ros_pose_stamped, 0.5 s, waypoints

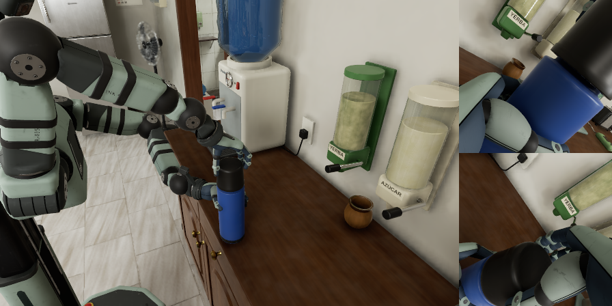R 493 -213 254, 0 0 -100, 99 12 0, 66, tips 9 0 105, 19 78 106, 4 79 105, -11 75 102. L 497 -222 135, 7 -100 1, -100 -7 0, 65, tips 13 1 104, 17 -78 107, 4 -75 105, -10 -76 102. Camera 263 -794 674, 32 79 -52, 92 -39 -3
right_pose: {position: {x: 0.4935, y: -0.2133, z: 0.2537}, orientation: {x: 0.664, y: 0.748, z: 0.000, w: 0.002}}
right_gripper: {position: 0.0655}
right_thumb: {thumb_x: 0.0086, thumb_y: 0.0005, thumb_z: 0.1053}
right_index: {index_x: 0.0190, index_y: 0.0784, index_z: 0.1061}
right_middle: {middle_x: 0.0037, middle_y: 0.0789, middle_z: 0.1051}
right_ring: {ring_x: -0.0105, ring_y: 0.0755, ring_z: 0.1018}
left_pose: {position: {x: 0.4975, y: -0.2217, z: 0.1353}, orientation: {x: 0.515, y: -0.482, z: 0.519, w: 0.483}}
left_gripper: {position: 0.0650}
left_thumb: {thumb_x: 0.0126, thumb_y: 0.0008, thumb_z: 0.1044}
left_index: {index_x: 0.0174, index_y: -0.0785, index_z: 0.1065}
left_middle: {middle_x: 0.0036, middle_y: -0.0751, middle_z: 0.1053}
left_ring: {ring_x: -0.0100, ring_y: -0.0765, ring_z: 0.1023}

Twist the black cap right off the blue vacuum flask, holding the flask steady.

right_pose: {position: {x: 0.4934, y: -0.2133, z: 0.2537}, orientation: {x: 0.267, y: 0.964, z: -0.002, w: 0.002}}
right_gripper: {position: 0.0494}
right_thumb: {thumb_x: 0.0106, thumb_y: 0.0424, thumb_z: 0.1002}
right_index: {index_x: 0.0170, index_y: 0.0554, index_z: 0.1056}
right_middle: {middle_x: 0.0042, middle_y: 0.0592, middle_z: 0.1025}
right_ring: {ring_x: -0.0105, ring_y: 0.0711, ring_z: 0.1019}
left_pose: {position: {x: 0.4967, y: -0.2211, z: 0.1352}, orientation: {x: 0.512, y: -0.485, z: 0.519, w: 0.483}}
left_gripper: {position: 0.0504}
left_thumb: {thumb_x: 0.0108, thumb_y: -0.0413, thumb_z: 0.0994}
left_index: {index_x: 0.0176, index_y: -0.0620, index_z: 0.1077}
left_middle: {middle_x: 0.0033, middle_y: -0.0586, middle_z: 0.1023}
left_ring: {ring_x: -0.0093, ring_y: -0.0655, ring_z: 0.1021}
